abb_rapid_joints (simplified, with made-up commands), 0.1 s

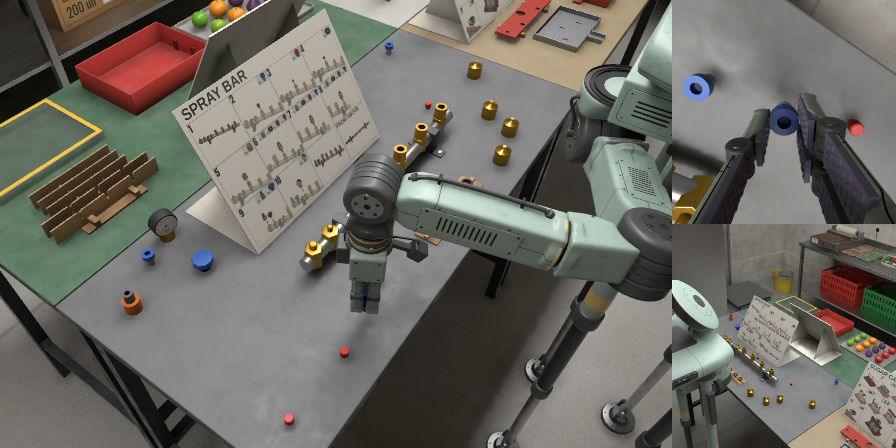R joints -116 103 81 97 -104 -97 -11, 432 472 65, 0 0 -100, -48 88 0, 21. Torso joints 616. Base. Camera 177 935 830, 37 -55 -75, -83 -56 0
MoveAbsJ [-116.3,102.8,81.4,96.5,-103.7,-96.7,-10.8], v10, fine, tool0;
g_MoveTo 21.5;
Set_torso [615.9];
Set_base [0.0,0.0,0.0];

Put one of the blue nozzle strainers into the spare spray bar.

MoveAbsJ [-115.0,104.7,78.5,100.5,-106.6,-98.1,-18.9], v300, fine, tool0;
g_MoveTo 17.2;
